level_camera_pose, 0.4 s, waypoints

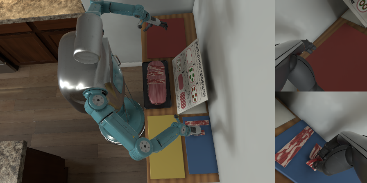R 211 1460 315, 0 100 0, 100 0 4, 0, tips 17 40 124, 21 54 124, 4 51 122. L 0 1384 1054, 0 100 0, -100 0 -4, 96, tips 15 33 110, 21 -125 110, 4 -127 111. Base. Camera 2367, -9 92 38, 100 9 0
R553865329500600500600500504000t500500500i500500500m500500500 L500846513500600500400500496096t500500500i500500500m500500500 B500500500

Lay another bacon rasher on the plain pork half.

R536838328500600500600500504000t501505499i499493497m500499500 Li501500500m500501500
